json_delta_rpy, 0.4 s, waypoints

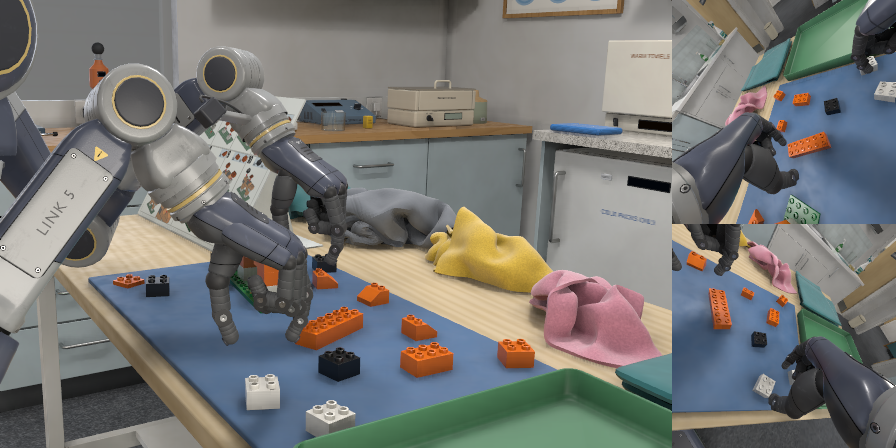R 333 -208 84, 0 0 -100, 93 -36 0, 27, tips 15 18 124, 15 76 125, 6 44 75, -10 40 66, -22 39 60. L 473 -45 107, 1 0 -100, -62 78 0, 26, tips 15 -19 125, 15 -75 126, 6 -43 74, -10 -40 66, -21 -39 60. Base. Camera 44 -829 338, 50 84 -22, 86 -51 2

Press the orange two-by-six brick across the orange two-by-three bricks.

{"right": {"position": {"x": -0.5, "y": -0.5, "z": 0.4}, "grip": 0.29, "thumb": {"thumb_x": -0.4, "thumb_y": -0.8, "thumb_z": 0.0}, "index": {"index_x": 0.0, "index_y": 0.1, "index_z": 0.0}, "middle": {"middle_x": -0.1, "middle_y": 0.1, "middle_z": -0.7}, "ring": {"ring_x": 0.2, "ring_y": 0.1, "ring_z": -0.4}, "little": {"little_x": 0.2, "little_y": -0.7, "little_z": 0.0}}, "left": {"position": {"x": 5.2, "y": -30.6, "z": -10.8}, "rotation": {"roll": -0.4, "pitch": 0.2, "yaw": -13.3}, "grip": 0.26, "thumb": {"thumb_x": 0.1, "thumb_y": 0.3, "thumb_z": 0.0}, "index": {"index_x": -0.4, "index_y": 0.8, "index_z": 0.0}, "middle": {"middle_x": 0.0, "middle_y": 0.0, "middle_z": 0.1}, "little": {"little_x": 0.1, "little_y": 0.0, "little_z": 0.1}}, "base": {"forward": 0.8, "left": -0.2, "turn_left": 0.0}}
